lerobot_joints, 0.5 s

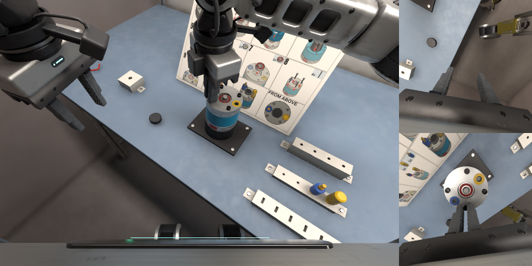R joints 82 19 -77 101 -96 102 147, 402 -26 146, 1 -1 -100, -91 -41 -1, 9. L joints 106 59 -92 132 -75 94 -38, 313 199 195, 0 0 -100, -93 36 0, 50. Torso joints 380. Base. Head 0 57. Camera 110 0 440, 54 0 -84, 0 -100 0
{"right_j1.pos": 82.1, "right_j2.pos": 18.9, "right_j3.pos": -77.1, "right_j4.pos": 101.3, "right_j5.pos": -96.0, "right_j6.pos": 101.8, "right_j7.pos": 146.6, "right_grip.pos": 8, "left_j1.pos": 106.2, "left_j2.pos": 59.5, "left_j3.pos": -91.6, "left_j4.pos": 132.3, "left_j5.pos": -75.5, "left_j6.pos": 93.6, "left_j7.pos": -38.1, "left_grip.pos": 46, "t1.pos": 380.3, "forward.pos": 0.0, "left.pos": 0.0, "turn_left.pos": 0.0, "pan.pos": 0.0, "tilt.pos": 57.3}

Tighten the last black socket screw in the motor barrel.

{"right_j1.pos": 82.1, "right_j2.pos": 18.9, "right_j3.pos": -77.1, "right_j4.pos": 101.3, "right_j5.pos": -96.0, "right_j6.pos": 101.9, "right_j7.pos": 147.0, "right_grip.pos": 22, "left_j1.pos": 106.2, "left_j2.pos": 59.5, "left_j3.pos": -91.6, "left_j4.pos": 132.3, "left_j5.pos": -75.5, "left_j6.pos": 93.6, "left_j7.pos": -38.1, "left_grip.pos": 46, "t1.pos": 380.3, "forward.pos": 0.1, "left.pos": 0.0, "turn_left.pos": 0.0, "pan.pos": 0.0, "tilt.pos": 57.2}
